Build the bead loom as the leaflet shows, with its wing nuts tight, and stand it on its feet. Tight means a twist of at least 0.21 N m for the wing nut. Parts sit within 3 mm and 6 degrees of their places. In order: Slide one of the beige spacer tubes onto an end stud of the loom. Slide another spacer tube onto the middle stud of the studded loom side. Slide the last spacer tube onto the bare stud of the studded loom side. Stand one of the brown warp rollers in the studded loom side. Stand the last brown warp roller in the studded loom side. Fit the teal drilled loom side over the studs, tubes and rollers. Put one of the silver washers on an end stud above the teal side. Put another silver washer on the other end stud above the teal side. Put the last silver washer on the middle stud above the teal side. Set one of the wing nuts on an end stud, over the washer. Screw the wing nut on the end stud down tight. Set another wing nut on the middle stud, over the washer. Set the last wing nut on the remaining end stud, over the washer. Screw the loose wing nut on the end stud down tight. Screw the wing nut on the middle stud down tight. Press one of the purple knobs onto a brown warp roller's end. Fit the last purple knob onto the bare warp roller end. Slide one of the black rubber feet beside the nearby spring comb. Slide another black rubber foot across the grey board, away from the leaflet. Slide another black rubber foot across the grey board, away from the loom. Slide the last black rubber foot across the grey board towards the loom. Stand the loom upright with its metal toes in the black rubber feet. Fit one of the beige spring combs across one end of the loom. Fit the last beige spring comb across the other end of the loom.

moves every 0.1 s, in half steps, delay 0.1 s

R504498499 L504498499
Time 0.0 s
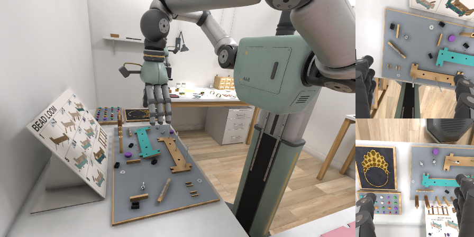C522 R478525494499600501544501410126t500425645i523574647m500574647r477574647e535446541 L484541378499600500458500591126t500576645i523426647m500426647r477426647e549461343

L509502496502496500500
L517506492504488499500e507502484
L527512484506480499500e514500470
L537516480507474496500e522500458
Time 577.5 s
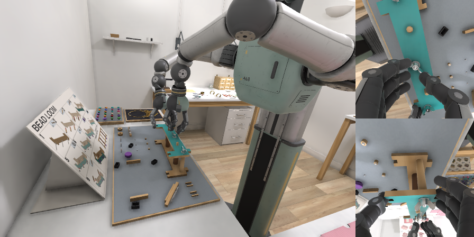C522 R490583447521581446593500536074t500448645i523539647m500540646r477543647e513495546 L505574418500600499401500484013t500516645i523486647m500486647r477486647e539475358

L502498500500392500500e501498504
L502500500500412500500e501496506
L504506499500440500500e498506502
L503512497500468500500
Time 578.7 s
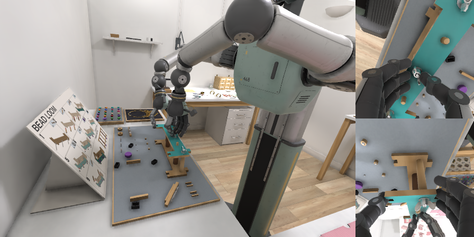C522 R490583447521581446593500536075t500449645i523542647m500542646r477545647e513496546 L505579418500600499414499449014t500517645i523486647m500486647r477486647e539474360

L502500500500608500500
L502498502500610500500
Rt500504500r500498500 L502498502500608500500
Ri500499500 L502498500500608500500
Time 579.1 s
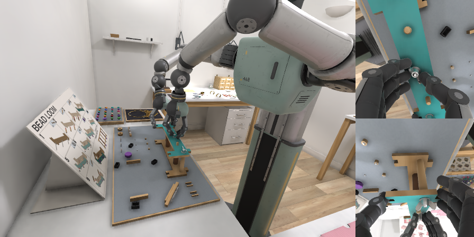C522 R490583447521581446593500536077t500449645i523544647m500544646r477545647e513496546 L505579418499600499404500527013t500516645i523486647m500486647r477486647e540468364

Rm500499500 L504498499500608500500
L504498499500608500500e506480517
L504498499500608500500e502492508
L502498498500608500500e498502502
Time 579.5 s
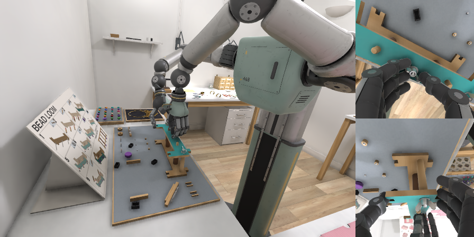C522 R490583447520581446593501536076t500450644i523543647m500543646r477545647e513496546 L505579418499600500453500588014t500516645i523485647m500485647r477486647e541463367

Rr500499500 L502500498500610500500e498504500
Rm500501500 L500500498500608502500e501500504
Rt500502500i500501500 L500500500500608500500e501500504
L500498500500608500500e498504502
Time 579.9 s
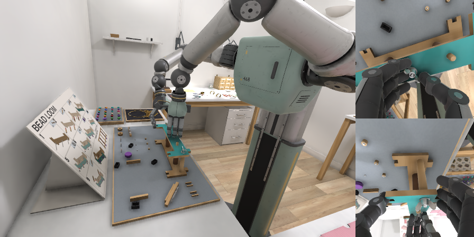C522 R490583447521582446593500536076t500450644i523543647m500543646r477545647e513496546 L505579418499600500522500597015t500516645i523486647m500484647r477486647e542463367

L500498502502604500500e500494508
L502500502502586500500
Rt500503501 L504500501500562500500
L504500501500534500500
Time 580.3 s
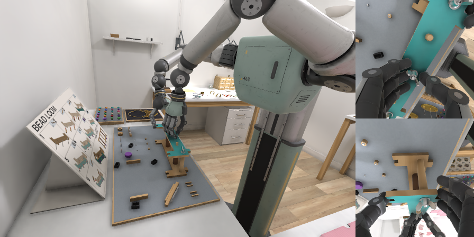C522 R490583447521581446593500536076t500450644i523544647m500544646r477545647e513495546 L505579418500600501585500552014t500516645i523486647m500485647r477486647e542460369

hold
Rt500504500i500499500m500499500r500498500
hold
Rt500505500r500497500
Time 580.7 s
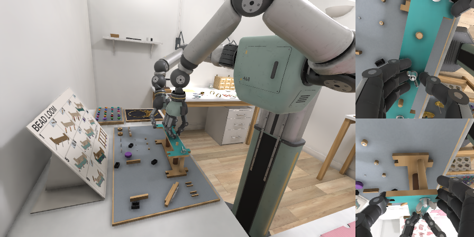C522 R490583447520581446593500536075t500451645i523544647m500543646r477546647e513495546 L505579418500600501590499544014t500516645i523486647m500485647r477486647e543460369

hold
Rt500503500r500497500
hold
Rt500502500r500498500
hold
Rt500501501m500501500
Ri500501500
hold
L504498499500494502500
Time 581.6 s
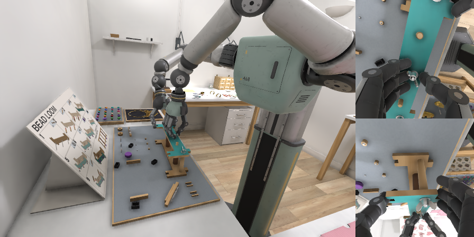C522 R490583447520581446593500536076t500450645i523544647m500544646r477545647e513495546 L505579418500600501590499544014t500516645i523486647m500485647r477486647e543460369

Rt500504500i500499500m500499500r500498500 L502496500500482500500
L502492500500472500500
Rt500505500r500497500 L504484499500468500500
Rt500504500 L503476497500460500500
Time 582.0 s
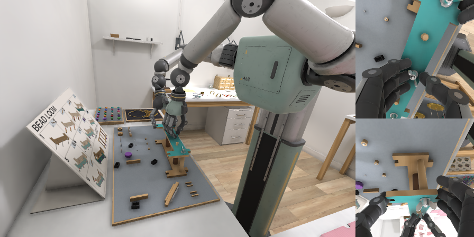C522 R490583447520581446593500536075t500451645i523543647m500543646r477546647e513495546 L505578418500600501582500557013t500516645i523486647m500485647r477486647e542460368

Rt500503500r500498500 L502476500500446500500
Rt500502500 L502482498500428500500
Ri500501500m500501500 L502490498500408500500
Rt500501500 L503496497500394500500
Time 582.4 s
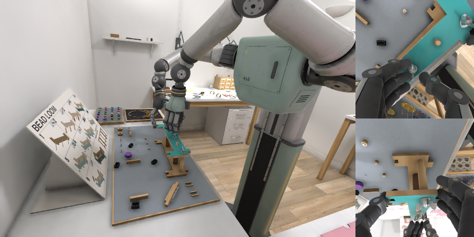C522 R490583447520581446593501536075t500450644i523543647m500543646r477545647e513495546 L504574418500600501538499592013t500516645i523486647m500486647r477486647e542463364

Rr500499500 L503500497500390500500
L503500497500388500500
L502498498498388500500
Rt500503501 L502498498498388500500
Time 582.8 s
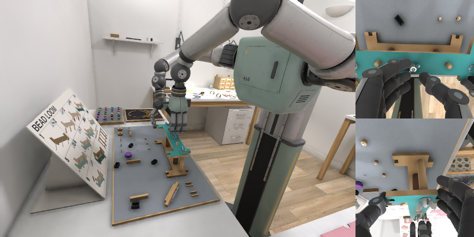C522 R490583447521581446593500536076t500450644i523544647m500544646r477546646e513495546 L505574418500600500467499594013t500516645i523486647m500486647r477486647e540468360

Rr500498500 L502500498500388500500
L502500498500388500500e497520495
Rt500503500 L503498497500388500500e498504502
Rt500504500i500499500m500499500 L504498499500388500500e498500502
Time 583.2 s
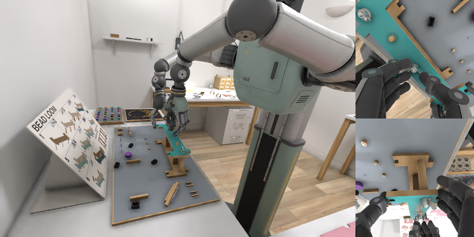C522 R490583447521581446593500536076t500450645i523544647m500544646r477546646e513496546 L504574417500600500404500529013t500516645i523486647m500486647r477486647e539474357

Rr500497500 L504498499500388500500e498502502
L503498497500388500500e498504502
L502498498500388500500e498502502
Rt500502500r500498500 L502500500500400500500e496518499
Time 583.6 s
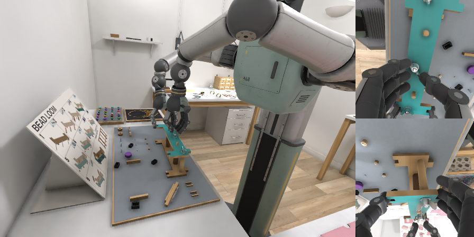C522 R490583447520581446593500536074t500451645i523543647m500543646r477546646e513495546 L504574417500600500415500447013t500516645i523486647m500486647r477486647e539474357

Ri500501500 L504504499500422500500e493532497
Rt500501500m500501500 L503508497500448500500
L502516498
L502520500500494500500
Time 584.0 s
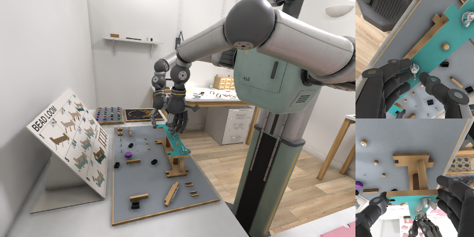C522 R490583447521581446593500536075t500451645i523544647m500544646r477546646e513495546 L504575417500600500443500418013t500516645i523486647m500486647r477486647e538479356

L504518499
L504512499500510502500
Rt500503500 L504506499500532502500
L502500498500560500500
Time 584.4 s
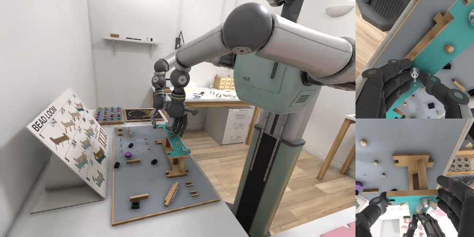C522 R490583447521581446593500536076t500450645i523544647m500544646r477546646e513495546 L504579417500600500439500421013t500516645i523486647m500486647r477486647e538481356

L502498500500586500500
L502498500500600500500
L504500499500608500500e504468518
L504498499500610500500e506464519
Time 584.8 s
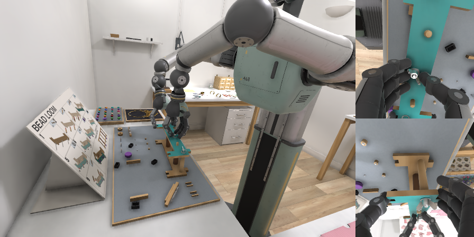C522 R490583447521581446593500536075t500451644i523544647m500544646r477546646e513495546 L504579417500600500401500485013t500516645i523486647m500485647r477486647e538475359

L504498499500608502500e506468519
L502498500500608502500
L502498500500608500500
L502498500500606500500
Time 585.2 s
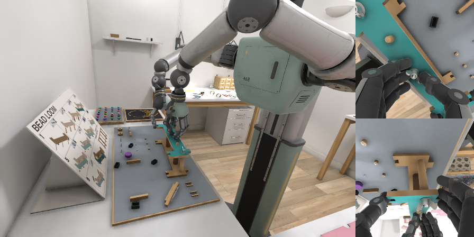C522 R490583447521581446593500536075t500451644i523544647m500544646r477546646e513496546 L504579417499600500415500553013t500516645i523486647m500485647r477486647e540470361

L502498498500608500500
L502498498500610500500
L502498500500608502500e503486514
L502498500500606502500e498504500
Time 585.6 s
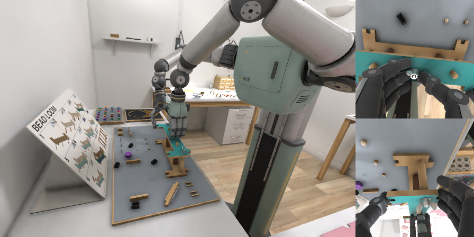C522 R490583447521581446593500536075t500451644i523544647m500544646r477546646e513495546 L504579417499600500490500600013t500516645i523486647m500485647r477486647e542463366

L502500498500608500500e498504502
L500500498500608500500e498504502
L500498500500608500500e501500504
L502498500500596500500
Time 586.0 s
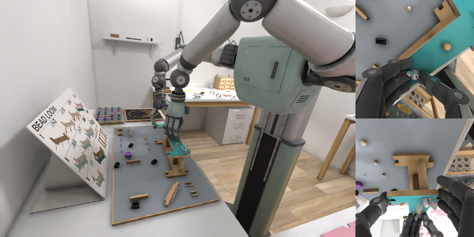C522 R490583447521581446593500536075t500451644i523544647m500544646r477546646e513496546 L504579417500600500557500582013t500516645i523486647m500486647r477486647e541463366

L504498499500576500500
L504498501500552500500
hold
L502498500502506500500
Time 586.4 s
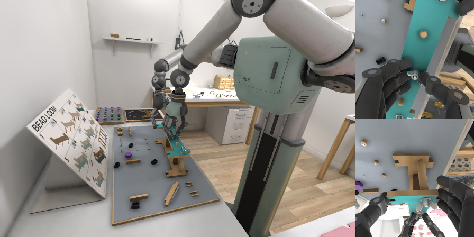C522 R490583447521581446593500536075t500451644i523544647m500544646r477546646e513496546 L504579417500600500590500545013t500516645i523486647m500486647r477486647e543460368

hold
hold
hold
L502498500500498500500
L502496500500486500500
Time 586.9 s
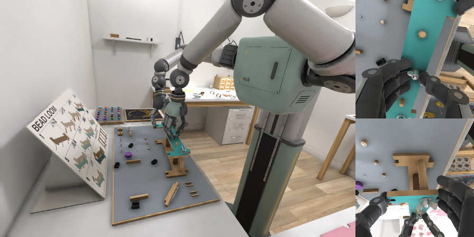C522 R490583447521581446593500536075t500451644i523544647m500544646r477546646e513496546 L504579417500600501590499544013t500516645i523486647m500486647r477486647e543460368

L502494500500474500500
L504486499500468502500
L504480499500464500500
Rm500499500 L504478499500452500500
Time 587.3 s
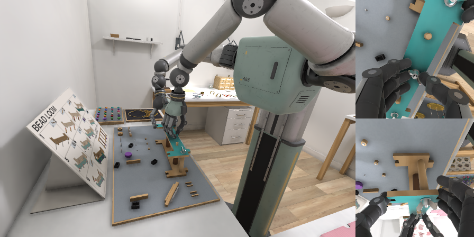C522 R490583447521581446593500536075t500451644i523544647m500544646r477547646e513496546 L504578417500600501582500558013t500516645i523486647m500486647r477486647e543461367

L502480500498436500500
L502486500500416500500
L504494499500398500500
L503498497500390500500
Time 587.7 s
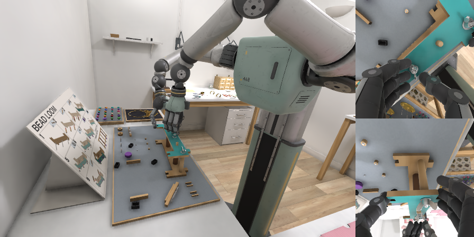C522 R490583447521581446593500536075t500451644i523544647m500544646r477546646e513496546 L504574417500600501537499593013t500516645i523486647m500486647r477486647e542464362

L503498497500388500500
L504498499500388500500
L504500499500388500500
L502500500500390500500
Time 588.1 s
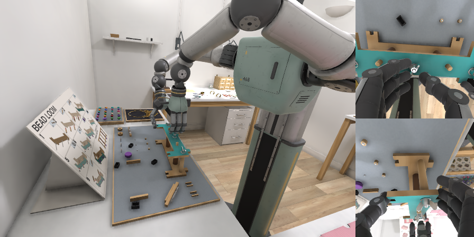C522 R490583447521581446593500536075t500451644i523544647m500544646r477546646e513496546 L504574417499600500464499593013t500516645i523486647m500486647r477486647e540470359

L502500500500388500500e493526495
L504498499500386500500e497506503
L504498499500388500500e498504502
L504498499500388500500e499500506
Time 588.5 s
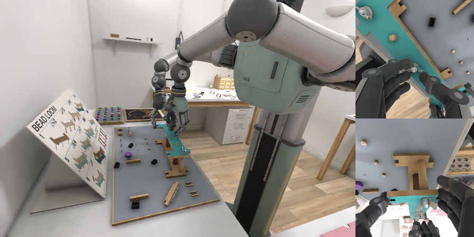C522 R490583447521581446593500536075t500451644i523544647m500544646r477546646e513496546 L504574417499600500403499526013t500516645i523486647m500486647r477486647e539475357

L502500500500388500500e499500506
L502498500500388500500e499498506
L502500500500392500500
L502500498500412500500
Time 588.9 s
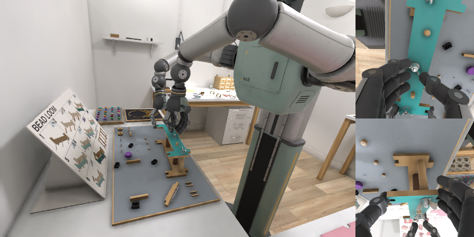C522 R490583447521581446593500536075t500451644i523544647m500544646r477546646e513496546 L504574417500600499416500446013t500516645i523486647m500486647r477486647e539475357

L503504497500436500500
L502512498500468500500
L502520500500490500500
L502520502
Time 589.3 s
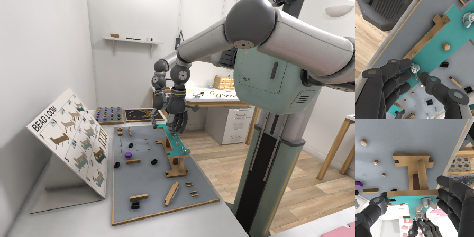C522 R490583447521581446593500536075t500451644i523544647m500544646r477546646e513496546 L504576417500600499443500418013t500516645i523486647m500486647r477486647e538480356

L502518500500504500500
L504510499500518500500
L504502499500534500500
L504498499500556502500
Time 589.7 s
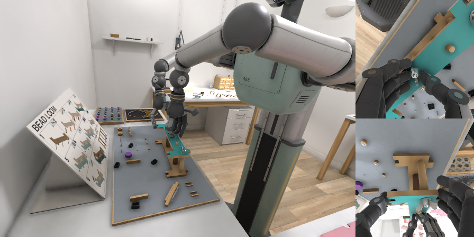C522 R490583447521581446593500536075t500451644i523544647m500544646r477546646e513496546 L504580417501600499439500421013t500516645i523486647m500486647r477486647e538481357

L504498499500572502500
L503498497500578500500
L502498500500578500500
L502498502500580500500
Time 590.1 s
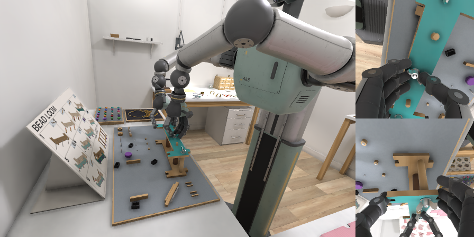C522 R490583447521581446593500536075t500451644i523544647m500544646r477546646e513496546 L504579417500600499406500466013t500516645i523486647m500486647r477486647e538476358

L502498502500578500500
L502498500500562500500
L502498500500546500500
L502498500500524500500
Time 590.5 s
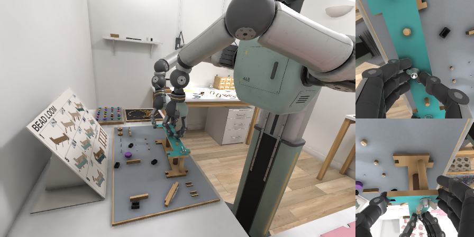C522 R490583447521581446593500536075t500451644i523544647m500544646r477546646e513496546 L504579417500600499401500512013t500516645i523486647m500485647r477486647e539473360

hold
hold
L504498499500512500500t500499500i500502500m500502500r500502500
L504498499500520500500t500498499i500502499m500502499
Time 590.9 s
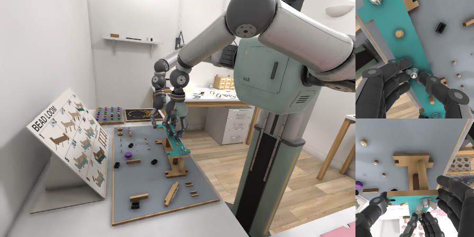C522 R490583447521581446593500536075t500451644i523544647m500544646r477546646e513496546 L504579417500600499403500523013t500516645i523486647m500485647r477486647e539472360

L502500500500516502500t500491496i500505498m500506498r500505498
L502500500t500498500i500502500m500503500r500501500
Lt500496499i500502500m500503499r500502499
Lt500492497i500504498m500506498r500505498
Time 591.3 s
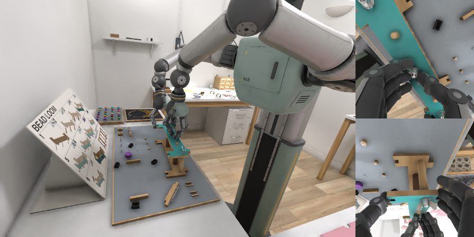C522 R490583447521581446593500536075t500451644i523544647m500544646r477546646e513496546 L504579417499600499406499533007t500512643i523489646m500487646r477490646e539471361

Lt500488495i500507498m500509497r500508498
Rt500501500 Lt500491496i500505498m500507498r500505498
L504504499500504500500t500496499i500501500m500506499r500501500
Rt500503500 L504506499500524500500t500505503i500495502m500501501r500493502
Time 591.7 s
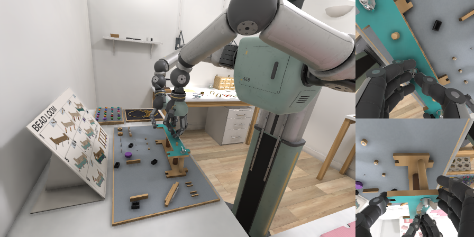C522 R490583447521581446593500536076t500450644i523544647m500544646r477547646e513496546 L504578417499600499406499533003t500508642i523494644m500488645r477496644e540471360

Rt500504501i500499500r500497500 L504506499500542500500t500504502i500496502m500499501r500494502
L504506501500534500500t500502501i500498501m500500501r500497501
Ri500495500m500493500r500491500
Rt500502500 Lm500502499
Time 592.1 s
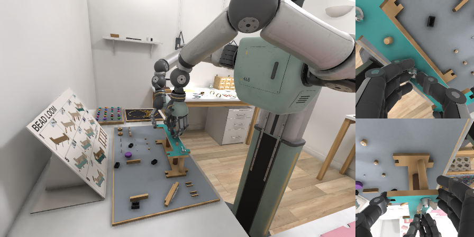C522 R490583447521581446593500536075t500452645i523543647m500544646r477546646e513496546 L504579417499600500415499552007t500511643i523491646m500486647r477490646e540470361

Rr500492500 Lt500498500
Rt500502500m500496500 Li500501500r500501500
Rt500502500 Lt500497499m500503499
Rt500502500m500498500
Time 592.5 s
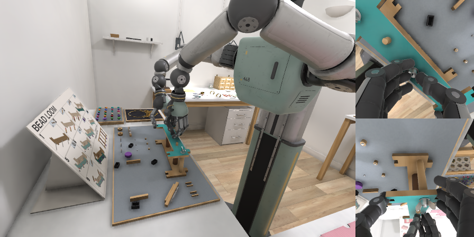C522 R491583447521581446593500536072t500450645i523539647m500540646r477544647e513496546 L504579417499600500415499552006t500510643i523491646m500486646r477491646e540470361

Rt500502500r500495500 L504502499500512500500t500499500m500502500
L504504499500536500500
L502504500500542500500m500501500r500499500e501486516
Ri500505500m500504500r500501500 L502504500500524500500t500501500i500499500m500501500
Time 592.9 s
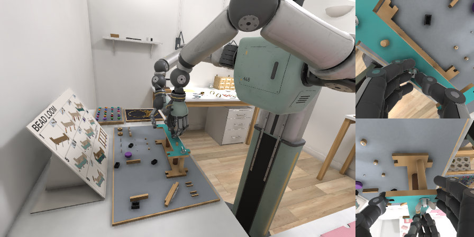C522 R491583447521581446593500536073t500449644i523539647m500541646r477544647e513496546 L504579417499600500424499565005t500509643i523491646m500487646r477492646e540467363

Rt500502501 Lt500501500
Ri500499500m500497500r500494500 L504502499
Ri500502500m500501500r500499500 Lt500499500
Rt500502500i500497500m500496500r500493500 L504500501500512500500t500495498i500502499m500504499r500502499
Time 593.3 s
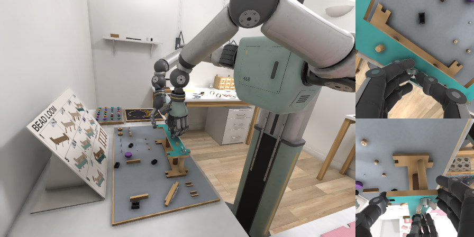C522 R490583447521581446593500536076t500450645i523543647m500543646r477546647e513495546 L504579417499600500428500570007t500511643i523491646m500486646r477491646e540467363

Rr500494500 L504500501500534500500
L504502499500540500500
Ri500504500m500503500r500500499 L504502499500524500500t500497500r500501500
Rt500502500i500499500m500497500r500495500 Lt500499500m500502500
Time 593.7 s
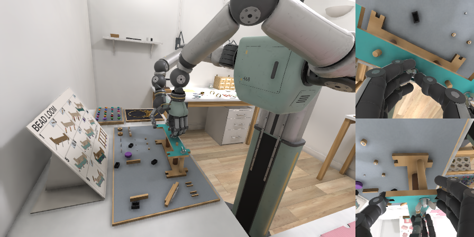C522 R491583447521581446593500536075t500449645i523540647m500542647r477545647e513495546 L504579417499600500444500583003t500508642i523492645m500487645r477492645e541465364

Rr500494500 Lt500499500i500502500r500502500
Ri500503500m500501500r500499500 L504504499500502500500t500502502i500499501m500500501r500498501
Rm500503500 Li500498501
Lt500503502
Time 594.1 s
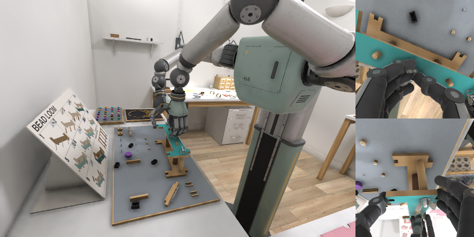C522 R490583447521581446593500536076t500450645i523543647m500543647r477546646e513495546 L504579417500600500445500583004t500508643i523492646m500487646r477492645e541465364

L504504499500506500500t500504502i500497501m500499501r500497501
Rt500503500i500499500r500498500 L504504499500516502500
Rt500504500m500499500r500497500 L504504499500526502500
L504502499500528500500
